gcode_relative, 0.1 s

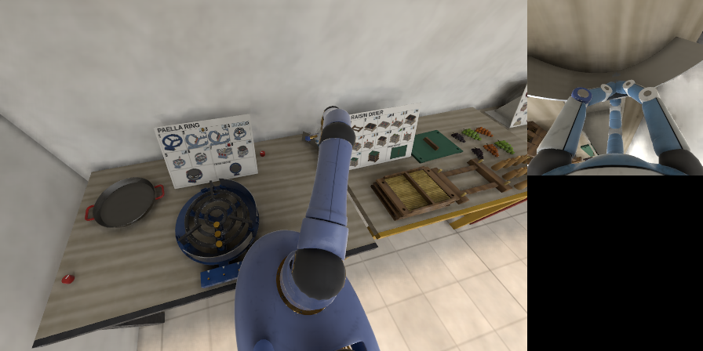R 655 -357 62, 21 -15 -97, 84 -48 26, 0, tips 0 -5 146, 6 3 146, -9 6 147. Base. Camera 11 132 809, 57 -15 -81, -25 -97 0

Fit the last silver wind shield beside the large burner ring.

G91 G1 X-1.3 Y2.4 Z6.4 A0.0 B0.0 C0.5 S30.7
